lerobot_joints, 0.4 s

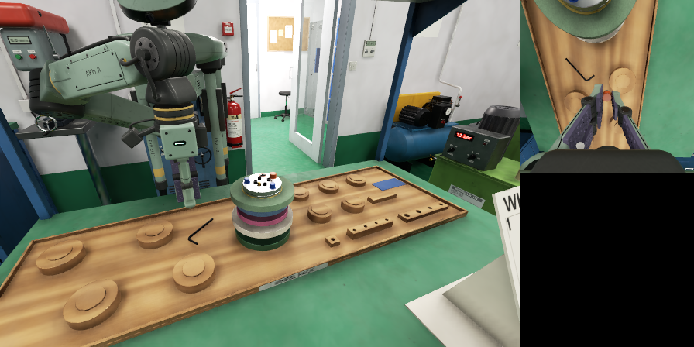R joints 33 114 -78 93 115 -100 -42, 698 156 173, 1 0 -100, 96 29 1, 14. Torso joints 617. Base. Camera 1096 277 418, -89 4 -45, 6 100 -1
{"j1.pos": 32.9, "j2.pos": 114.2, "j3.pos": -77.5, "j4.pos": 92.9, "j5.pos": 114.6, "j6.pos": -100.2, "j7.pos": -42.2, "grip.pos": 11, "t1.pos": 616.9, "forward.pos": 0.0, "left.pos": 0.0, "turn_left.pos": 0.0}

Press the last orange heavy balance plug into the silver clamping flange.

{"j1.pos": 21.9, "j2.pos": 115.8, "j3.pos": -73.5, "j4.pos": 94.1, "j5.pos": 117.2, "j6.pos": -103.0, "j7.pos": -28.2, "grip.pos": 0, "t1.pos": 616.9, "forward.pos": 0.0, "left.pos": 0.1, "turn_left.pos": 0.0}
